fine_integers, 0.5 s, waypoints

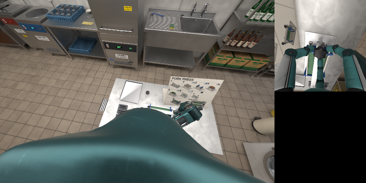R 348 -287 145, 0 0 -100, -94 35 0, 42, tips 0 -29 152, 25 15 152, -25 15 152. Base. Camera 94 11 865, 47 8 -88, 17 -99 0
34799,-28697,14526,-17827,25808,-17,4183,0,-2917,15198,2515,1452,15198,-2549,1472,15190,0,0,0

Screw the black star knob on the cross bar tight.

34831,-28699,14543,-20091,24084,-11,4479,0,-3004,15197,2637,1549,15186,-2655,1575,15191,4,0,4
